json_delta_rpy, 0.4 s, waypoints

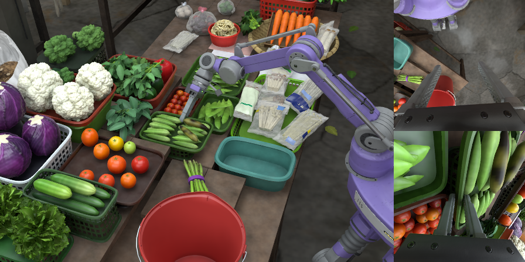R 443 -651 58, 63 30 -71, 51 53 68, 18. L 211 162 502, 0 0 -100, 0 100 0, 80. Camera 911 583 1179, -29 -68 -67, -91 41 -2

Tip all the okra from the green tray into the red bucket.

{"right": {"position": {"x": 3.1, "y": 1.3, "z": -2.5}, "rotation": {"roll": 0.2, "pitch": -0.3, "yaw": 0.0}}, "left": {"position": {"x": 0.0, "y": 0.2, "z": 0.0}}}
